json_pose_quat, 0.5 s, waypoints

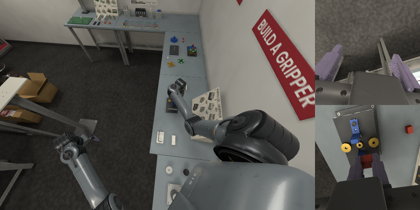R 378 -529 1029, 0 -1 -100, -84 -54 0, 20. L 587 173 1117, 0 0 -100, 0 -100 0, 94. Base. Camera 200 -49 1851, 29 -35 -89, -77 -64 0
{"right": {"position": [0.378, -0.529, 1.029], "rotation": [0.005, 0.877, -0.481, 0.004], "gripper": 0.020}, "left": {"position": [0.587, 0.173, 1.117], "rotation": [0.000, 1.000, 0.000, 0.000], "gripper": 0.094}, "base": [0.000, 0.000, 0.000]}

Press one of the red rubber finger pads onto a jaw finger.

{"right": {"position": [0.384, -0.509, 1.024], "rotation": [0.002, 0.877, -0.480, 0.001], "gripper": 0.000}, "left": {"position": [0.587, 0.174, 1.116]}}
